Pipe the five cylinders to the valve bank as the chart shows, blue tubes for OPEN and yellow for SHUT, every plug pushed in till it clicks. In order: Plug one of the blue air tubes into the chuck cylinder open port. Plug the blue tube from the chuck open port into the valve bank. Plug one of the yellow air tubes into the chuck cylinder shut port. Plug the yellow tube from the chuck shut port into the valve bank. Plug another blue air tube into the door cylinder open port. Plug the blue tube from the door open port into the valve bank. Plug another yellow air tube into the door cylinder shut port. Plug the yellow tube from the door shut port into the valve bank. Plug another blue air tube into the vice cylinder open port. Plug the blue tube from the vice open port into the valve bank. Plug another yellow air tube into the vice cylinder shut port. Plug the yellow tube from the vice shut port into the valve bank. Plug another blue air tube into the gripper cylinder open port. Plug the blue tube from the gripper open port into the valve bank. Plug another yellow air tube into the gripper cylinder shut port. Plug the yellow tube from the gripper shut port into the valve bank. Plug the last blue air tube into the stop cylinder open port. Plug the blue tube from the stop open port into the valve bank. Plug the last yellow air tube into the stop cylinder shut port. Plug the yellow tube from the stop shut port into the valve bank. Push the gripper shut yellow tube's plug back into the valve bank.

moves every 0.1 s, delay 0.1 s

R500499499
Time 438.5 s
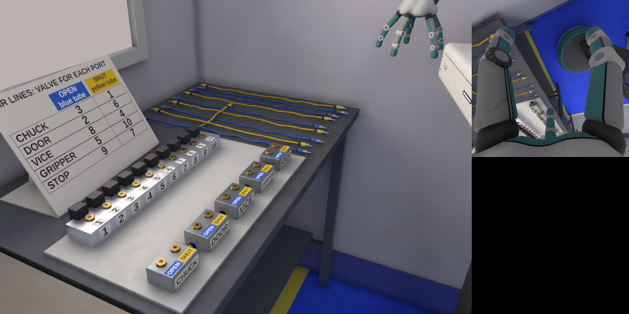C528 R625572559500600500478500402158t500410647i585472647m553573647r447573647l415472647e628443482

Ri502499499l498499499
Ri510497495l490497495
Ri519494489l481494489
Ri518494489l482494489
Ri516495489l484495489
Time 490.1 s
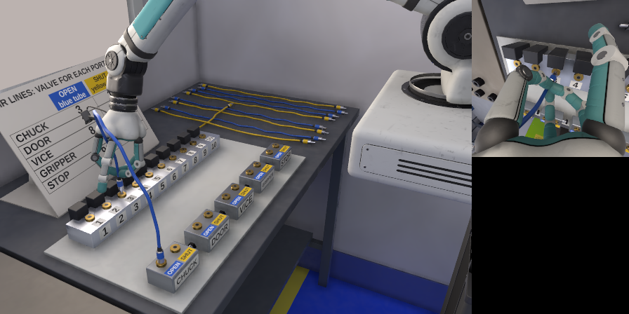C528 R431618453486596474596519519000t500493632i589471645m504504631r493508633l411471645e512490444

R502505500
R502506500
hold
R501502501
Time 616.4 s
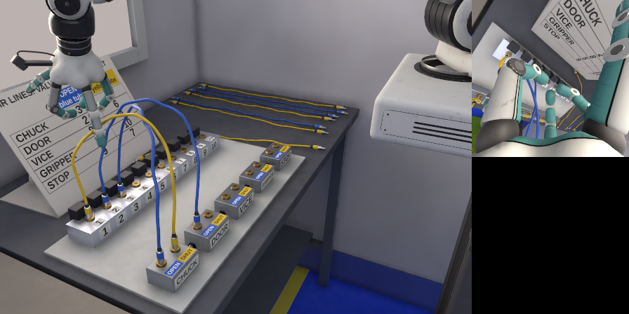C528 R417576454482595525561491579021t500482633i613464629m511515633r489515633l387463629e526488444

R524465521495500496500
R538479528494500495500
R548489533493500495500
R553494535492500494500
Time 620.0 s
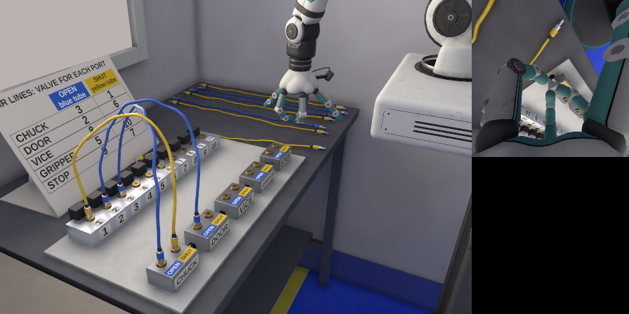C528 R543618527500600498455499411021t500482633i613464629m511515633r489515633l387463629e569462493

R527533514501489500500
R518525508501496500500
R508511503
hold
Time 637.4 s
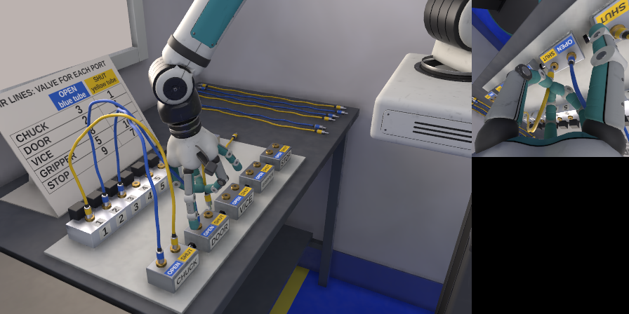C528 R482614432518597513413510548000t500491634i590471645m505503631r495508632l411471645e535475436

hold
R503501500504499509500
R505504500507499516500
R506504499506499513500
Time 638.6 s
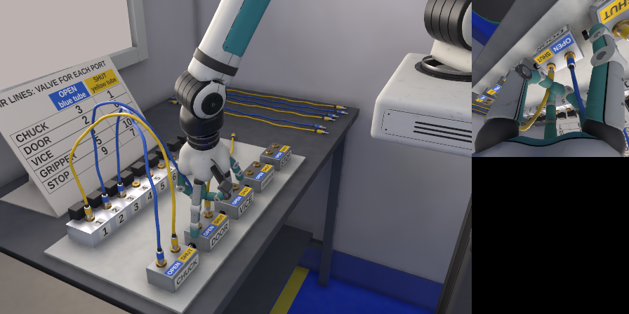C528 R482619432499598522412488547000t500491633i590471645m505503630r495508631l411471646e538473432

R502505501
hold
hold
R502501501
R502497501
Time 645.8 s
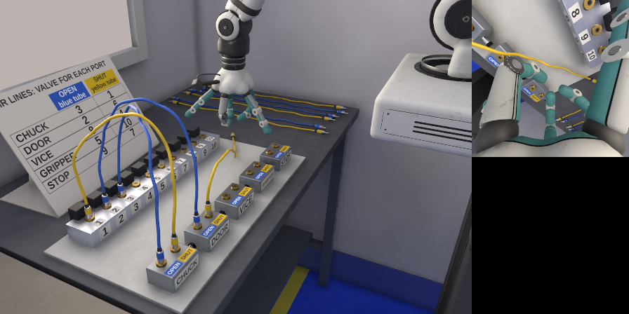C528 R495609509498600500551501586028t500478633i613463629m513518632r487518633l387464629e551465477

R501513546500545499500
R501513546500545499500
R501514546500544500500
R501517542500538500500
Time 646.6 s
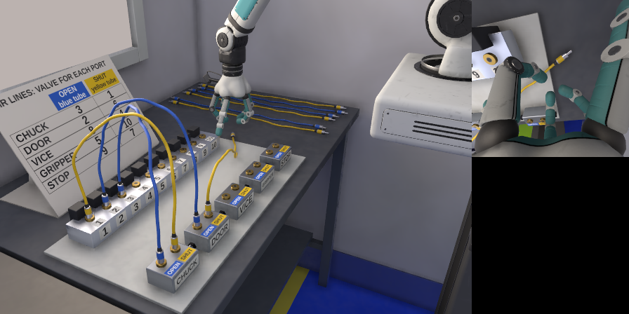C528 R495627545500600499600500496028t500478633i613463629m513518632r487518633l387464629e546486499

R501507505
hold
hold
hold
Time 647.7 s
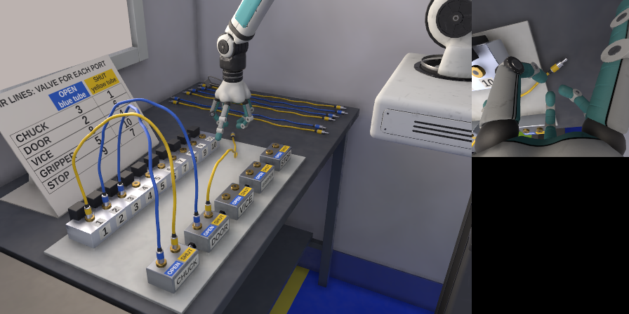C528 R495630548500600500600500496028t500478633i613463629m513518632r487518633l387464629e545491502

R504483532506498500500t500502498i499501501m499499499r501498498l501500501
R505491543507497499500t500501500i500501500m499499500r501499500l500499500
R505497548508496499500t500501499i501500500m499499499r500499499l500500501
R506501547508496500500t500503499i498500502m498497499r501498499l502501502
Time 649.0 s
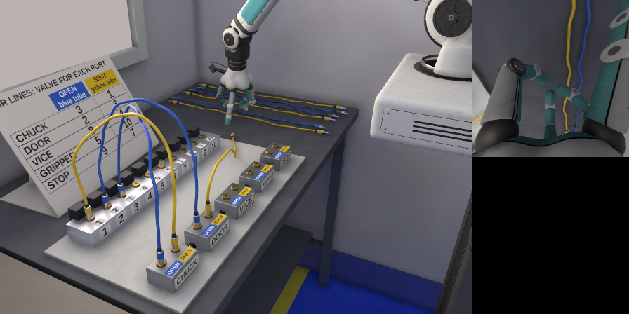C528 R498628582499599517600500504021t500482632i613463629m511515633r489515633l393466635e549500512

R501511499t500496500m502503500r498503500l496499497
R501522500
R501521500
R503515500l496499496
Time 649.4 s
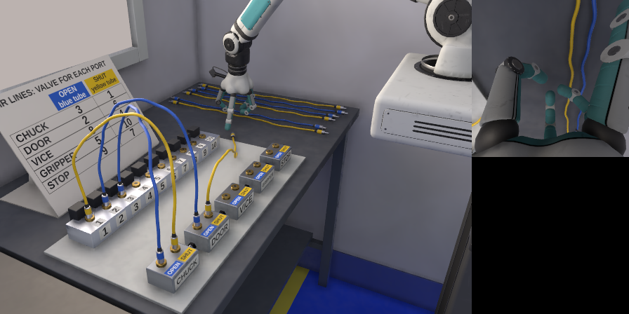C528 R498634582499599517600500504026t500478632i613463629m512517633r488517633l391465633e549504513

R508507500
R513502500l497499497
R516498500
R516496500
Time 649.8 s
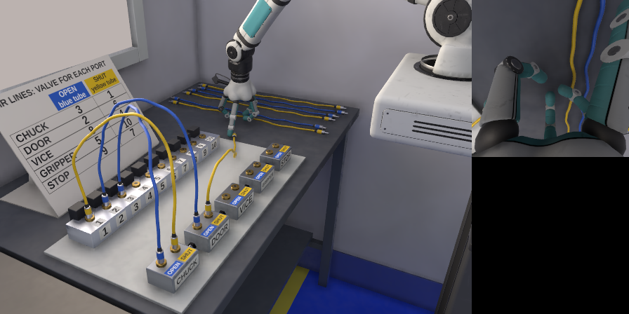C528 R501638582499599517600500504028t500478632i613463629m513518633r487518633l388464630e549506514

R511487499
R505479494499500499500
R500482478497499499500
R497489461495499500500
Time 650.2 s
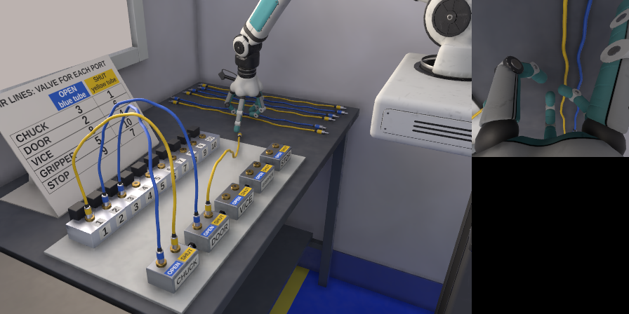C528 R506633582499599517600500504028t500478632i613464629m513518633r487518633l387463629e552500514

R496494450493500500500
R495497445492500499500
R495498444492500499500
R496498448492500500500
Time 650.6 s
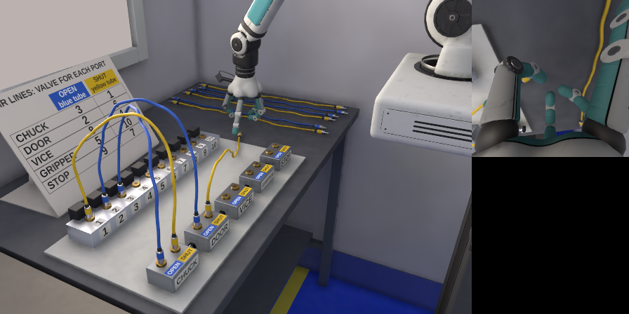C528 R504630561500600508600500505028t500478632i613464629m513518633r487518633l387463629e550491507

R498498468494500500500
R500499489
hold
hold
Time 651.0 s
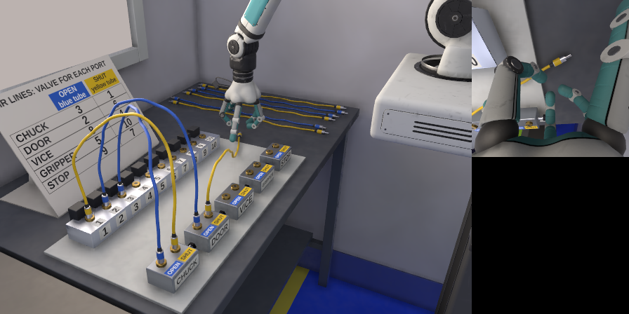C528 R503630546500600500600500505028t500478632i613464629m513518633r487518633l387463629e548487502

hold
hold
R497513501500505500500
R494527502500510500500
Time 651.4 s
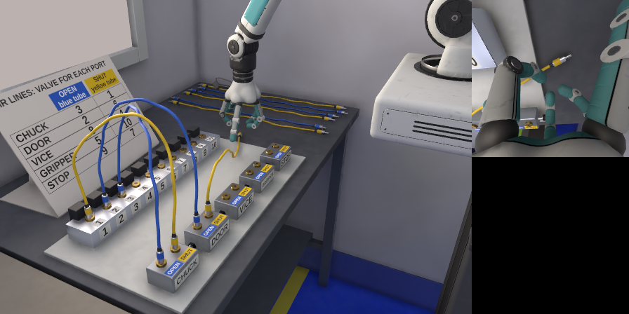C528 R503630546500600500600500505028t500478632i613464629m513518633r487518633l387463629e548487503

R495527501500509501500
R497518501501505501500
R500512500
R501509499500501500500
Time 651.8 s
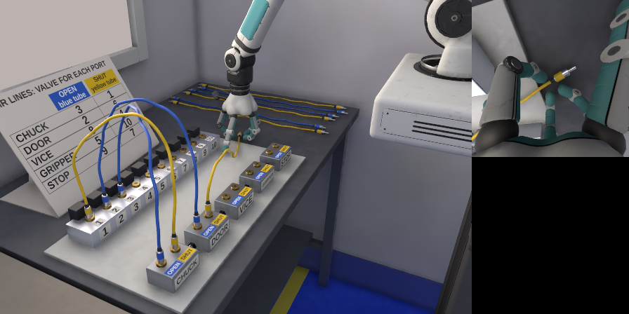C528 R500641547500600500600500493028t500478632i613464629m513518633r487518633l387463629e545496505

hold
R501503499l502500502
hold
Rl503500503
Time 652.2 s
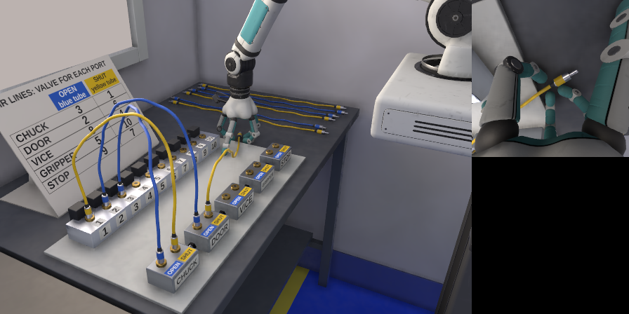C528 R500643547500600499600500492027t500478632i613464629m512517632r487518632l385463627e544498506

Rm501501501l502500502
hold
Rt500501501m500499501r501499501l503500503
Rt500505500m498496500r503496500l502500502
hold
Rt500505500m497496500r503496500
R501502499t500504501m497497501r502496501
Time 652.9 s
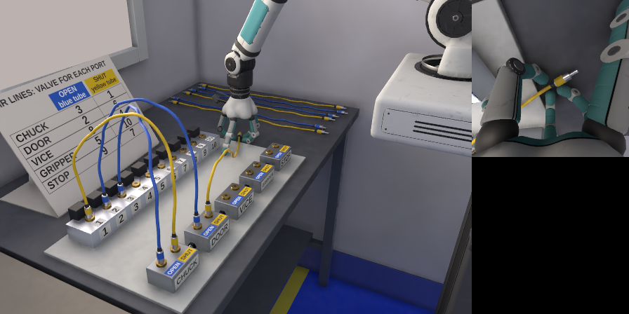C528 R500643547500600499600500492020t500482632i613464629m511515632r489515632l385463627e544498506

Rt500504501m497497501r502497501
Rt500504501m498497501r503496501
Rt500505500m498496500r503496500
Rt500505500m497496500r503496500
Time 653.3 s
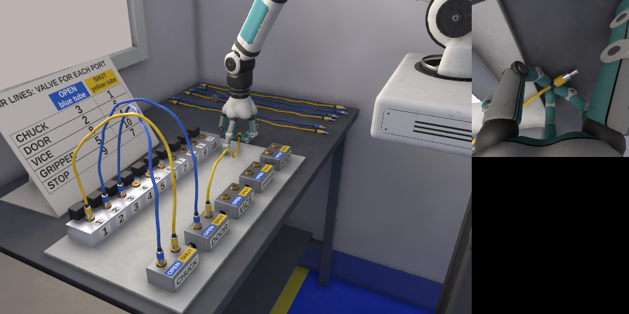C528 R500643547500600499600500492010t500487632i613464629m508511632r492510632l385463627e544498506

Rt500505500m497496500r503496500
Rt500500499m497496500r501500500
Rt500500499m496495500
Rt500505497i499500501m497497497r503496497l502500502
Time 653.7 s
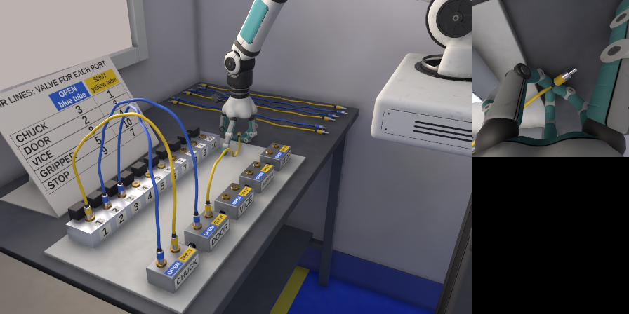C528 R500642547500600499600500492005t500490634i613464629m506508634r493509634l385463628e544498506

Rt500509494i495502505m496496495r505494495l505501505
R502502499t500512492i494502505m495494493r507491493l508502507
R502496499i494502505
R502488499i494502505l507502506
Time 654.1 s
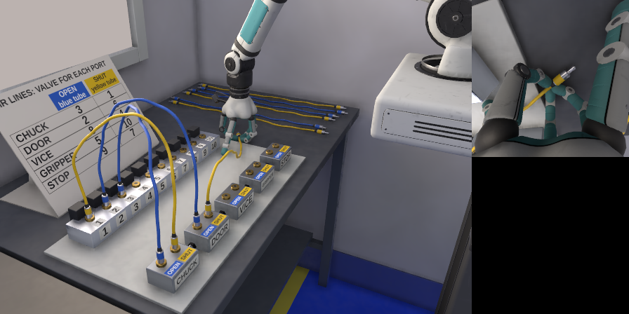C528 R500642547500600499600500492004t500490633i609465633m506508633r494509633l386463628e544498506

R502478500i494502505l506502505
R501470500t500508494i494502505m496495495r504494495l506502505
R501464499t500505497i494502504m497496497r503496497l506502505
R499461496500498500500i497501502l506502505
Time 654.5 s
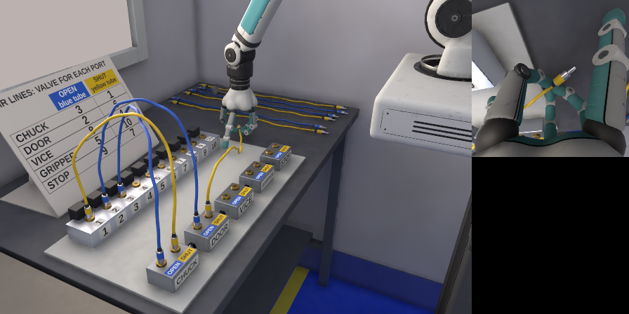C528 R500634547500600500600500492004t500490633i603467638m506508633r494509633l394465635e546491504

R494464489500493500500i498500501l506502504
R488470480500488500500t500506496i497501502l505502503
R480478469500481500500r503495496
R475483460500476500500l504501503
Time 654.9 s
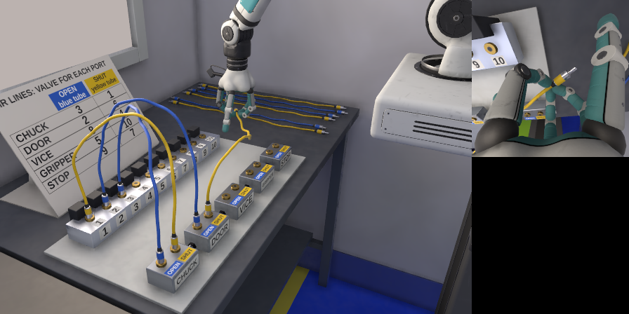C528 R497619542499600500600501502005t500490633i599468641m506508633r494509634l402468641e549480497

R472486455500473500500l505502503
R471487453500471500500t500507495m496495495r504494495l503501502
R470487453500470500500t500508494m496494495r504493494l499500499
R470488453499471499500t500509493m495493494l500500499
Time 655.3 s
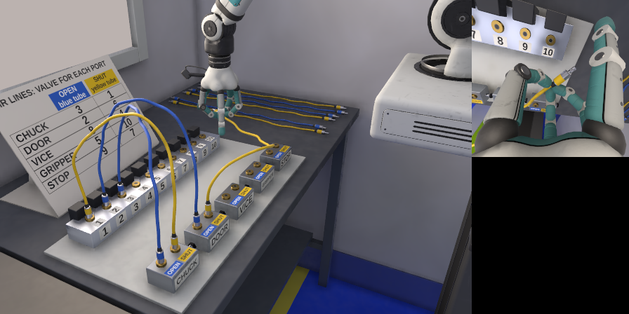C528 R485612523500600501591500542005t500490633i596469642m506508633r494509634l406470644e545475486

R470492453498473499500r505492493
R471498454496475498500t500510492m494492493r506491492l503501501
R472507456494480495500l505501502
R472516457493484492500t500509493m495493494r505492493
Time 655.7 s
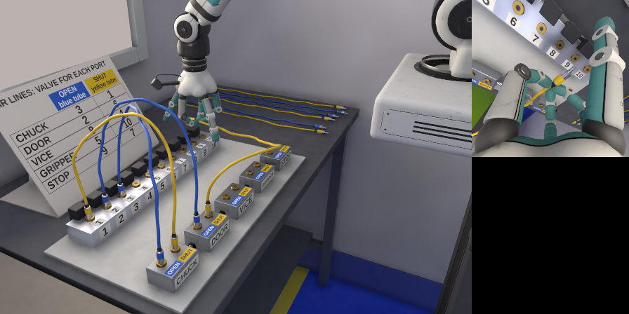C528 R471609502502600499565500576004t500491633i596469642m506508633r494509633l407470643e539476475

R472522458493487490500
R474523462493490489500
R485514477495494493500
R497504493t500510492m495492493
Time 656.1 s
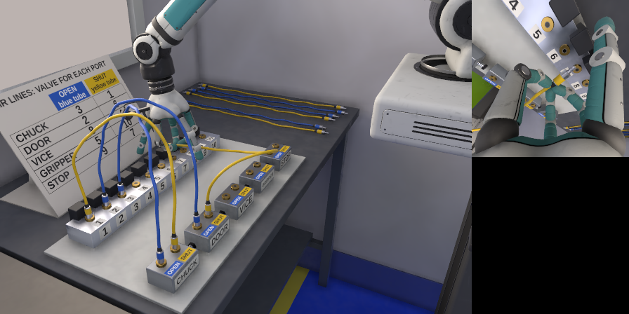C528 R459618483519598491548499588004t500491633i596469642m506508633r494509633l411471645e525494469

R502498500r506491492
hold
hold
hold
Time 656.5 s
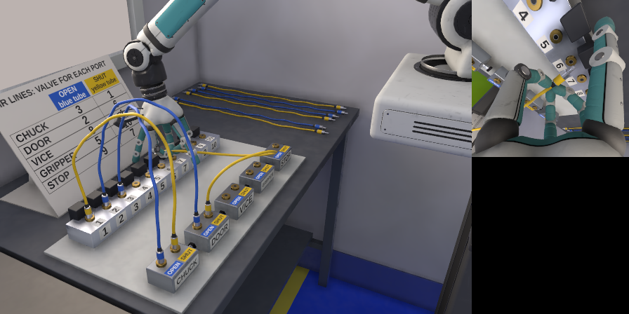C528 R458619481521597489546500589004t500491633i596469642m506508633r494509633l411471645e524496468

hold
hold
R502498502
hold
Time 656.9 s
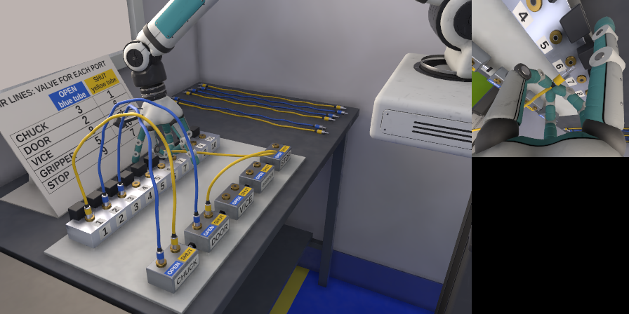C528 R458620481520597489546500589004t500491633i596469642m506508633r494509633l411471645e524496468

hold
hold
R501508502502506501500t500509493m495493494r505492493
R501517504504512503500t500508494r505493494
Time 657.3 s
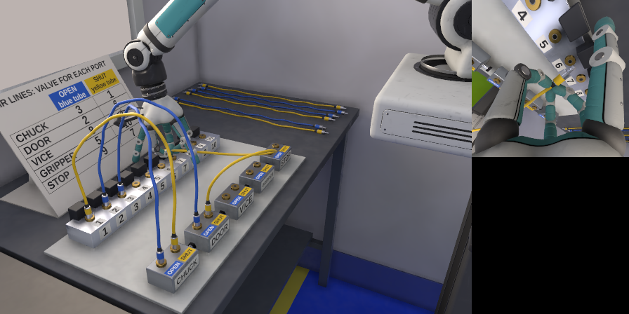C528 R458619481520597489546500589004t500491633i596469642m506508633r494509633l411471645e524496469

R502516503503509502500m496494495r504493494
R501509501
R497504502t500507495r504494495
R494500504m496495496
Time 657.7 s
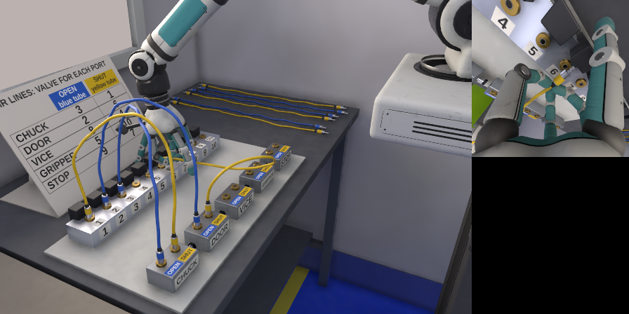C528 R457626482517598491556498583004t500490633i596469642m506508633r494509633l411471645e523499469

R496497504501499502500
R497494504m497495496
R496492503501499503500
R495491504501498503500
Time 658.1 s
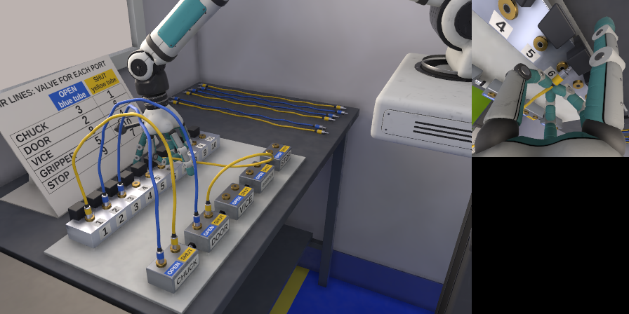C528 R456625483516598492556498583004t500490633i596469642m506508633r494509633l411471645e523499469

R495489504502497504500
R495488505502497505500
R495489505502497505500
R493490505502497505500
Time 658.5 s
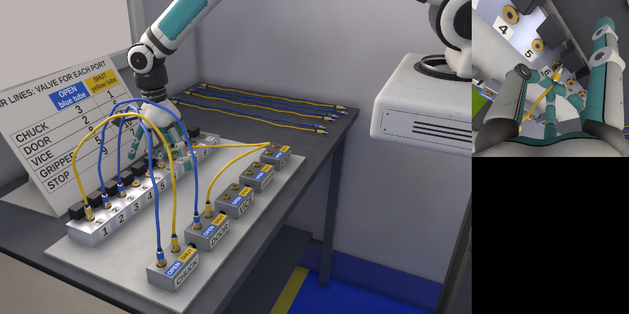C528 R454622485511599494553499585004t500491633i596469642m506508633r494509633l411471645e525496469

R493492505502497504500t500505497m497497498r502496497
R491493506502497504500
R490495506502497505500m497497497
R491497506502497505500t500505496
